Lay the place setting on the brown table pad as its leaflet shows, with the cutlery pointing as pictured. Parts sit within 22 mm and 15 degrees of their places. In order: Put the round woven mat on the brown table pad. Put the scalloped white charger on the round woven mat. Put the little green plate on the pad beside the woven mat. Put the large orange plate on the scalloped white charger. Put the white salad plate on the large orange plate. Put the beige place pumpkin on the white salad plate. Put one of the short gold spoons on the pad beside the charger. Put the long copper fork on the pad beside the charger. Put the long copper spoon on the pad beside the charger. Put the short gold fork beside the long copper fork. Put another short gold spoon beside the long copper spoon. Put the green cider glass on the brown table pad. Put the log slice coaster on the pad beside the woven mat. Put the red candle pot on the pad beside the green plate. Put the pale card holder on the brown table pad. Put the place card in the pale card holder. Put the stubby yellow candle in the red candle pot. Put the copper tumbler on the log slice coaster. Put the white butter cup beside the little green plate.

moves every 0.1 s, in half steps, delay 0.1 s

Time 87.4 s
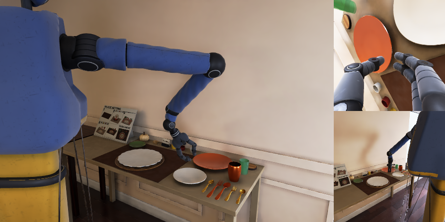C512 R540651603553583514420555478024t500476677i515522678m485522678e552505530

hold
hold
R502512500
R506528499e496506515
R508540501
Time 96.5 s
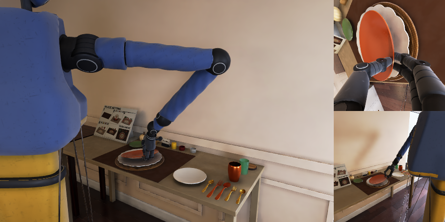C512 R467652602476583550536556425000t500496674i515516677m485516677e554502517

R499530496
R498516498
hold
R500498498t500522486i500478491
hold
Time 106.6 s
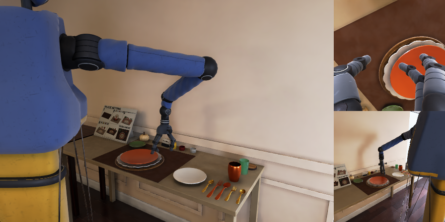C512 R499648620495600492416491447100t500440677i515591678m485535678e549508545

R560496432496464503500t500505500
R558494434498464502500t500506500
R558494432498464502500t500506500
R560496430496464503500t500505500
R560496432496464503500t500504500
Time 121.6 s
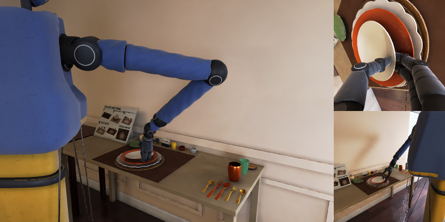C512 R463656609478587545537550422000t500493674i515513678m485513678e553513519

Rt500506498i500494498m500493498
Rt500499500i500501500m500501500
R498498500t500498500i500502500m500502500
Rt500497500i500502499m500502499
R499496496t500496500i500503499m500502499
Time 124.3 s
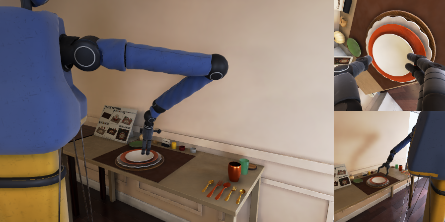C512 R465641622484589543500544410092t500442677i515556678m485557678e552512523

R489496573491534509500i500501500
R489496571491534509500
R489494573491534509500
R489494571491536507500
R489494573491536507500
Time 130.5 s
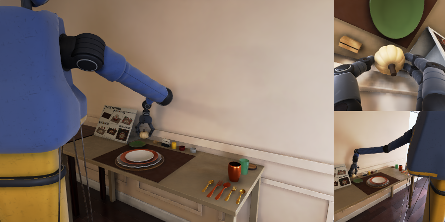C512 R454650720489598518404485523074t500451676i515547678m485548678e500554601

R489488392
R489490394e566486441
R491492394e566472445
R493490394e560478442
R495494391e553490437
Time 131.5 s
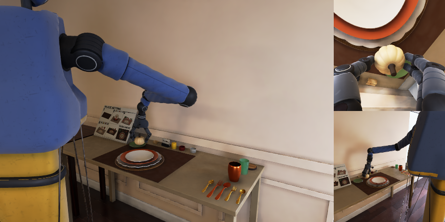C512 R451646664489598518404485523074t500451676i515547678m485548678e530547565

R507500394
R509502393
R512504395
R513506403
R511512419498500502500
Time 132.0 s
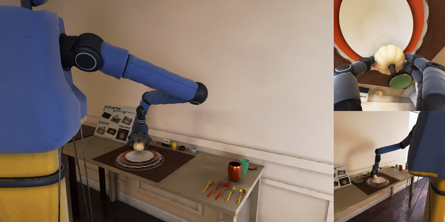C512 R454647637489598518404485523074t500451676i515547678m485548678e540539548

R508520438
R505524465
R500524486
R498514498
hold
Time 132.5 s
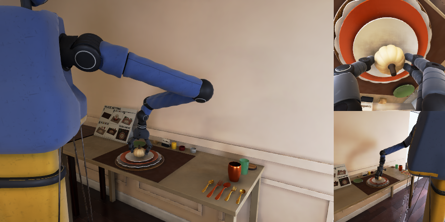C512 R455653626488598517404484523074t500451676i515547678m485548678e542538542

hold
hold
R498498498t500505500i500496500m500495500
R498500498t500501500i500499500m500499500
Rt500499500i500502500m500502500
R498494498t500497500i500503500m500503500
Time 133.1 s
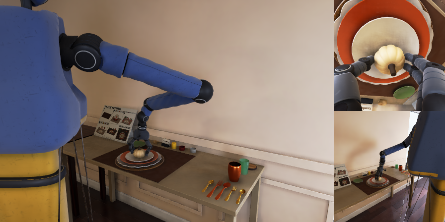C512 R455654626488598517404484523076t500450677i515548678m485549678e542538542

R498480498t500496500i500504500m500504500
R500462498
R500438498i500503500
R498420498
R498420498i500501500
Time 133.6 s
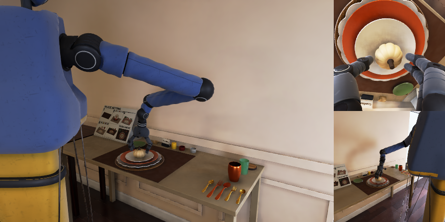C512 R455645626488598518404484523084t500446677i515552678m485553678e544533542

R498436498
R500452500
R500466498
hold
R498492498
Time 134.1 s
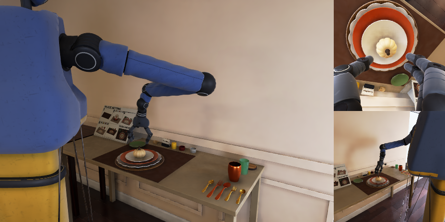C512 R455631626488598518404484523084t500446677i515553678m485553678e545528542

R498496498
hold
hold
Rt500494501i500506501m500506501
Rt500485504i500517503m500517503
Rt500469502i500529502m500524502
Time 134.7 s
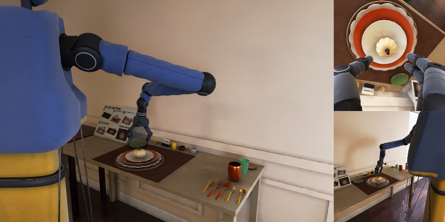C512 R455631626488598517404484523099t500439678i515560680m485560680e545528542

Rt500470499i500529499m500530499
Rt500481497i500520497m500521497
Rt500491497
hold
Rt500498499
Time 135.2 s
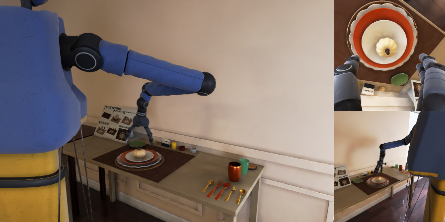C512 R455631626488598517404484523152t500408677i515590678m485590678e545528542

R501498496t500504500i500496500m500496500
R514500486500502498500t500512500i500488500m500488500
R531502469498504498500t500512500i500489500m500488500
R553506451496506499500t500510499i500490499m500489499
R571512438495506497500t500507499i500490499m500489499
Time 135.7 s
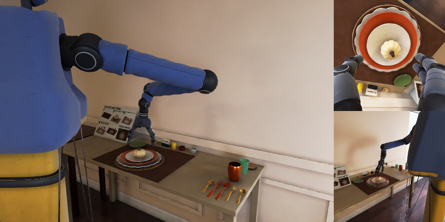C512 R462632620490598516404486526133t500421677i515577678m485576678e548522536

R580516429495508497500t500506500i500489500m500489500
R578518429495508497500t500506500i500488500m500488500
R578516431495508497500t500507500i500488500m500487500
R580516433495508497500t500508500i500488500m500488500
R578516433493508497500t500508500i500488500m500488500
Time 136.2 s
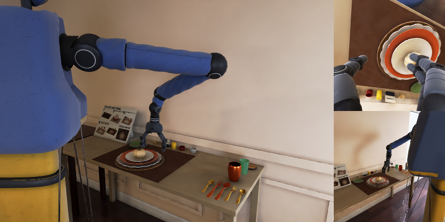C512 R484637602494599512406490533103t500432677i515559678m485557678e554501521

R580516429493510495500t500509500i500488500m500488497
R580516431495510495500t500509500i500488495m500488493
R580516431495508497500t500510500i500488490m500487487
R580516431495508497500t500510500i500486483m500487485
R578516433495508497500t500510499i500489487m500489490
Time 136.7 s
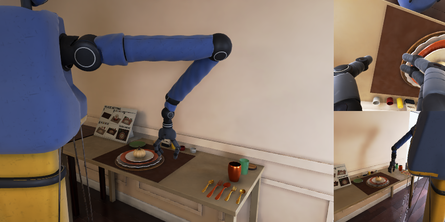C512 R506643583498600507409496541067t500447677i515538667m485536665e554482513

R580516431495508495500t500512491i500490493m500490496
R580516431495508495500t500512486i500490498m500494499
R578516431495508497500t500511484i500494499m500494499
R580518429493510497500t500510490i500495499m500494499e496470488
R582516430495510495500t500508496i500496500e496478488
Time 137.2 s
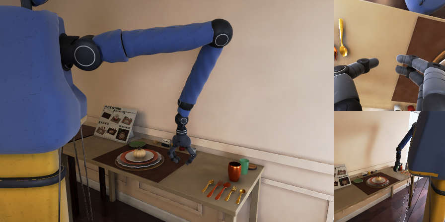C512 R528648564502600502413501548036t500466659i515525660m485524660e553469509

R578516433495508495500t500506499m500497500e497486492
R578516431495508495500t500505500
R580516431495508495500t500507500
R571514438495508497500t500503500
R560512446495506497500t500503500
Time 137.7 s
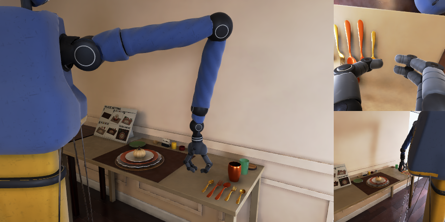C512 R549653546505600497417506555024t500475659i515522660m485521660e552465507

R544508461497504496500t500501499i500498499m500499499
R528504473497504496500t500503499i500496499m500497499
R514500484t500501500i500500501m500501500
Ri500501501m500501501
hold
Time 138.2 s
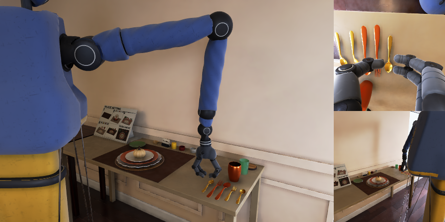C512 R556654539507600495418509557021t500477658i515521660m485521660e552464508

Ri500501500
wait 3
R500512500
R504526499
R502536500
R500538500
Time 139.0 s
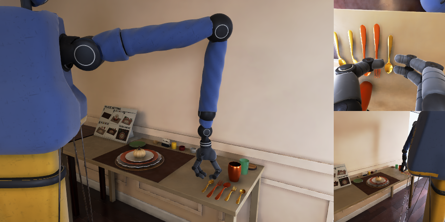C512 R557658539507600495418509557022t500477658i515521660m485521660e553469509

R500536498
R498534498
R498528498
R496520499
R498510498
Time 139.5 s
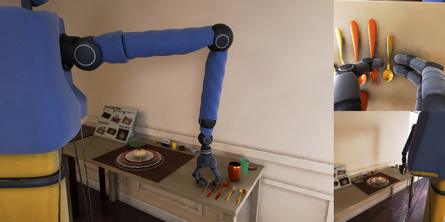C512 R557668539507600495418509557022t500477658i515521660m485521660e554478510

hold
hold
Rt500504500i500496500m500496500
R498496498t500505500i500495500m500495500
Ri500495500m500495500
Rt500503500i500495500m500495500
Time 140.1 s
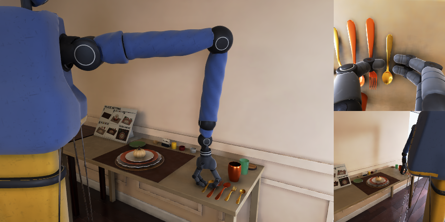C512 R557669539507600495418509557014t500481658i515518660m485518660e554478510

Rt500503500i500495500m500495500
Rt500503500i500495500m500495500
Rt500504500i500495500m500495500
Rt500504500i500495500m500495500
Rt500499500i500499500m500498500
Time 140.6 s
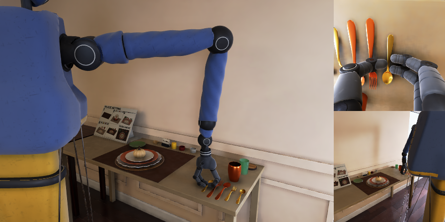C512 R557669539507600495418509557003t500485659i515511660m485511660e554478510

Rt500501499i500499499m500500499
R500498498t500502498i500498498m500499498
hold
R498492498t500503499i500497499m500498500
R498488498m500498500
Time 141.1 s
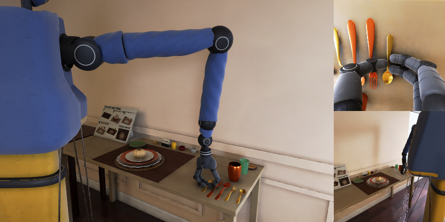C512 R557669539507600495418509557001t500486658i515510659m485510659e554478510

R498482498
R497478505t500502499m500498499
R489476530500492502500t500502499
R479480560501484504500m500498499
R473488583500478502500
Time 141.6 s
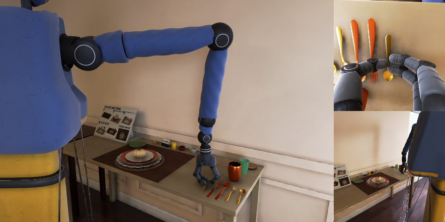C512 R555664544507600496416508553000t500487658i515509659m485508660e554475510

R469494596500474502500
R467496598501472504500
R465496601501472504500
R465496599500472502500
R463496597500472502500
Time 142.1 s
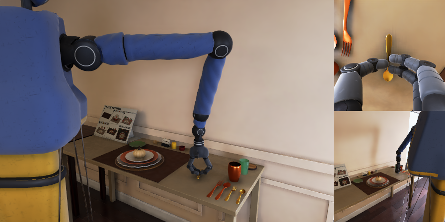C512 R548664570504600497405505532000t500487658i515509659m485508659e554487514

R461494595500472502500
R459496596501472504500
R457496596501472504500
R452496593500470502500
R450494591500470502500
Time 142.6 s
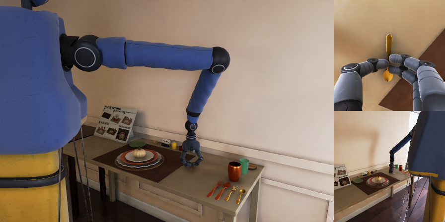C512 R538663597501600498400501506000t500487658i515508659m485508659e553505521

R448494591500470502500
R447496589500470502500e480572554
R443496588500470502500
R441494588500468502500
R439496585498468502500
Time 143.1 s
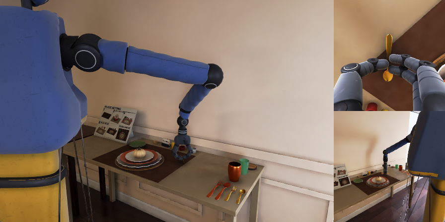C512 R524663621498600498403498477000t500487658i515508659m485508659e548523534

R436496583498468502500
R434496581498468502500
R432494582498468502500
R432494580498468502500
R429496576498466502500
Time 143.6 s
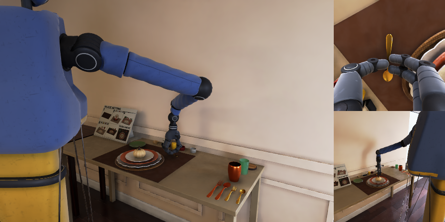C512 R507663644495600496414494449000t500487658i515508659m485508659e538538554

R425496575498466502500i500498500m500498499
R425494573498466502500t500501500
R429496566498468502500e447522577
R436504555500474502500t500502500m500498499e453504576
R452512540500480500500e464488566
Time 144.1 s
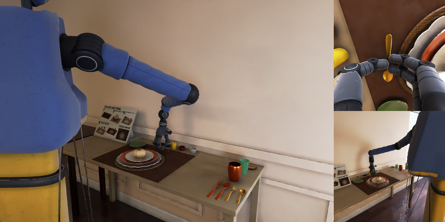C512 R488663664493599492434490426000t500487658i515508660m485507659e525545575

R473518521m500497498e477486544
R491520506e487496522
R500512498
hold
R499500496500500500500
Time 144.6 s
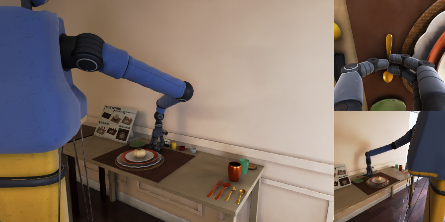C512 R484668669494599492439489422000t500488658i515508661m485508659e523543581

hold
Rm500498499
R498500498t500501500i500499500m500499500
Rt500499500i500501500m500501500
Rt500497500i500503500m500502500
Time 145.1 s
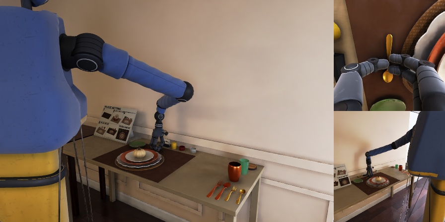C512 R484668669493599492439489421000t500487658i515508661m485508659e522543581

Rt500496500i500504499m500504500
Rt500495500i500505500m500505500
Rt500491500i500511500m500511501
Rt500494500m500510501
R497494496
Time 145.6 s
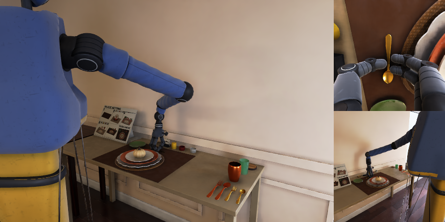C512 R484668669494599491439489422015t500479658i515517661m485516660e522543581

R500476498t500499500
R501458494m500503500e512472500
R517454469500508500500m500501500e533456479
R535460440500518498500e547460452
R548476417500526498500
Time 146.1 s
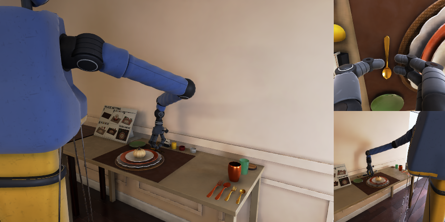C512 R487661664494599492436490424022t500477658i515521661m485522660e529535575

R553488411502528498500
R556494406501530496500
R556494406499530496500
R555494410500530498500
R557494410500530498500
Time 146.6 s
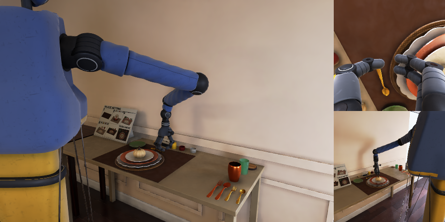C512 R501658641496600494418494444022t500477658i515521661m485522660e543527553

R555494410500528498500
R554494408500530498500
R554494406502530498500
R554494406501530496500
R554494408499528496500
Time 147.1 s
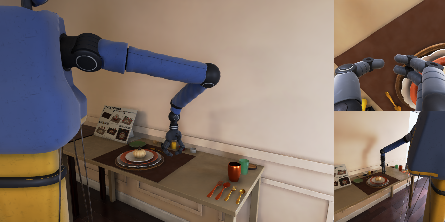C512 R515657616498600496405497468022t500477658i515521661m485522660e551513532

R554494408500530498500
R556494408502530498500
R554492408502528498500
R554492408499528496500
R554494406499530496500
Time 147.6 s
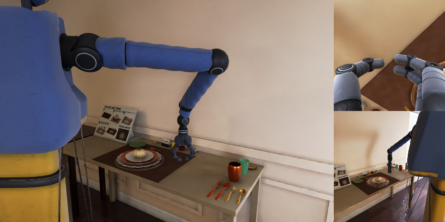C512 R530656592501600496400500495022t500477658i515521661m485522660e554496517

R555494410502530498500
R554494408502530498500e501448457
R554494408501530496500e499452458
R552494409501528496500
R554494406499528496500
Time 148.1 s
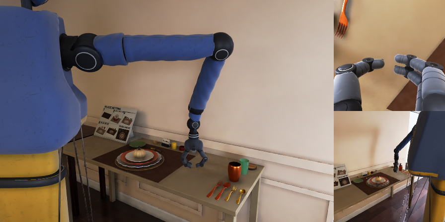C512 R545656568503600496403504523022t500477658i515521661m485522660e554481505

R555492410501530496500
R556492408501530496500
R554494408502528498500
R548494417500526498500
R540494431500522498500
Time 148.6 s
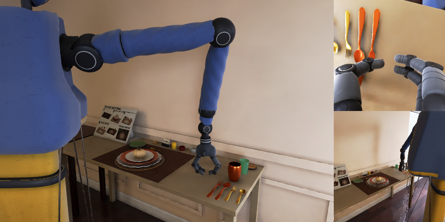C512 R559655543506600496412507548022t500477658i515521661m485522660e552469498

R529496451502516498500
R519496467502510498500
R509496482500506498500
hold
hold
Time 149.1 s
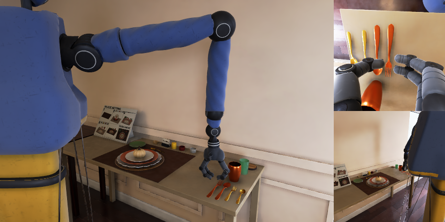C512 R565654533507600495419508558022t500477658i515521661m485522660e552466497

hold
hold
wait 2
R495512495
R494526491
R497534492
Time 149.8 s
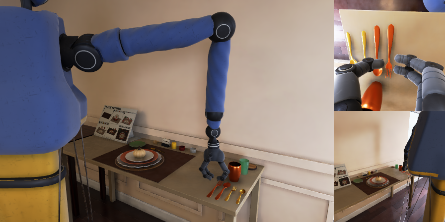C512 R565657533507600495419508557022t500477658i515521661m485522660e552468498

R497536496
R498538498
R498536498
R498528498
R498520498
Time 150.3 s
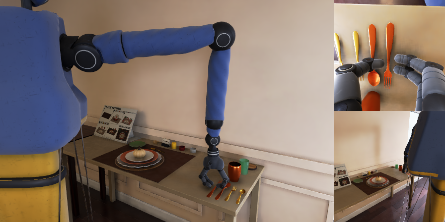C512 R565668532507600495419508557022t500477658i515521661m485522660e554477502

R498510498
hold
hold
R500496498t500505500i500496500m500496500
Ri500495500m500495500
Rt500505500i500495500m500495500
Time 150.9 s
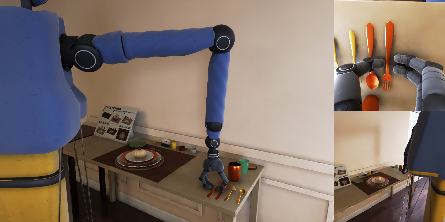C512 R565669532507600495419508557016t500480658i515518660m485519660e554478503

R498496498t500503500i500495500m500495500
Rt500503500i500495500m500495500
Rt500503500i500495500m500495500
Rt500504500i500495500m500495500
Rt500499500i500499500m500495500
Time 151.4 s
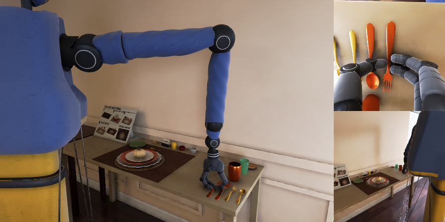C512 R565669532507600495419508557005t500484659i515512661m485512660e554478503

Rm500495500
Rt500502498i500498498m500500499
Rt500505498i500497498m500500499
hold
R498494498t500503499m500499499
R498488498m500498499
